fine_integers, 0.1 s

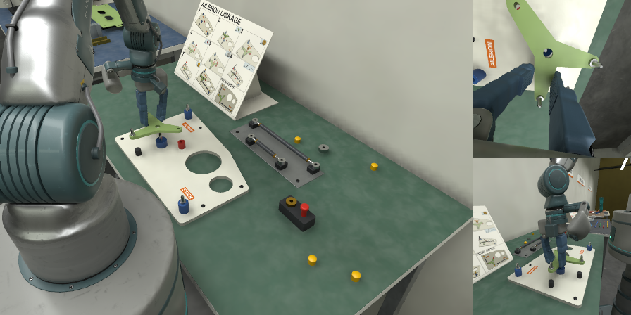R 354 452 78, -12 1 -99, -98 15 12, 32. Base. Camera 2 -430 684, 47 61 -64, 79 -62 -1
35359,45239,7821,19941,-23098,-1316,3247,0,0,0

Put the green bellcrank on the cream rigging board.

35407,45390,7066,19953,-23126,-1376,33,-4,1,1
